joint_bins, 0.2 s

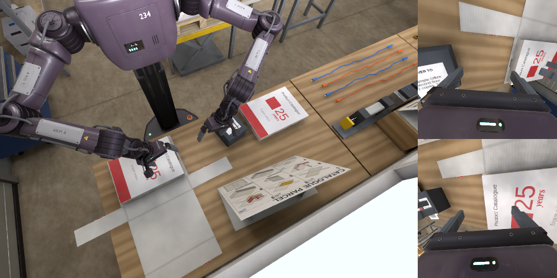R joints 69 48 -80 103 -69 -2 141, 460 -109 128, 0 38 -93, -1 -93 -38, 110. L joints 71 48 -83 103 -69 0 141, 460 113 129, 0 -37 -93, 0 -93 37, 110. Torso joints 835. Base. Camera 778 -63 908, -36 19 -91, 45 89 1

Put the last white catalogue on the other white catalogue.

128 128 128 128 128 128 128 255 128 128 128 128 128 128 128 255 128 127 176 128
